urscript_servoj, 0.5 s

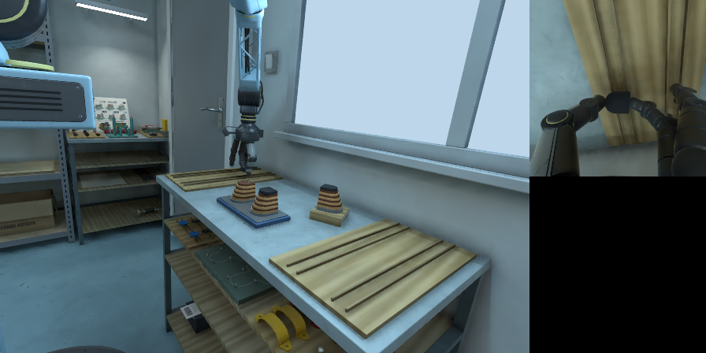R joints -4 58 30 93 -41 40 -24, 716 295 56, 0 0 -100, 22 98 0, 38, tips 0 -33 175, 30 95 176, 0 29 178, -30 97 176. Torso joints 554. Base. Camera 134 -631 307, 57 78 -25, 81 -58 7
servoj([-0.0658, 1.0206, 0.5181, 1.6168, -0.7096, 0.7007, -0.4171])
rq_move(191)
set_thumb([0.000, -0.033, 0.175])
set_index([0.030, 0.095, 0.176])
set_middle([0.000, 0.029, 0.178])
set_ring([-0.030, 0.097, 0.176])
set_torso([0.554])
set_base([0.000, 0.000, 0.0000])

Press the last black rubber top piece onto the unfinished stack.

servoj([-0.0390, 0.9518, 0.5130, 1.7004, -0.6871, 0.6775, -0.3711])
rq_move(215)
set_thumb([0.000, -0.025, 0.174])
set_index([0.030, 0.094, 0.176])
set_middle([0.000, 0.017, 0.175])
set_ring([-0.030, 0.095, 0.177])
